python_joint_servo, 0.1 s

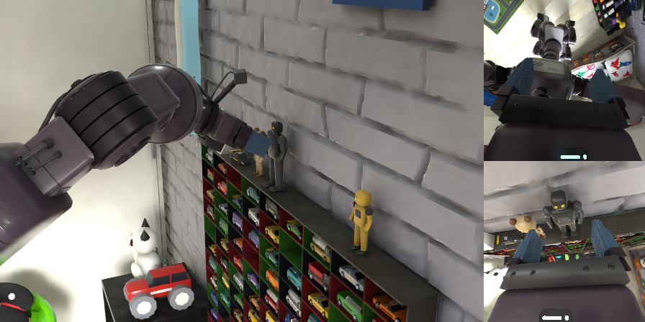R joints -34 141 42 86 67 -61 89, 724 -497 421, 61 -61 -50, -71 -71 0, 84. L joints 130 34 -48 94 -53 115 -75, 383 -63 568, 0 0 -100, 0 -100 0, 94. Torso joints 209. Camera -248 -879 732, 87 36 -32, 38 -92 -1
right.servo_j([-0.598, 2.458, 0.724, 1.506, 1.166, -1.067, 1.553])
right.gripper.move(0.084)
left.servo_j([2.278, 0.587, -0.837, 1.636, -0.930, 2.001, -1.302])
left.gripper.move(0.094)
torso.move(0.209)

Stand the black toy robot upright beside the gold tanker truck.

right.servo_j([-0.653, 2.450, 0.779, 1.477, 1.147, -1.068, 1.536])
left.servo_j([2.276, 0.587, -0.837, 1.637, -0.930, 2.000, -1.302])
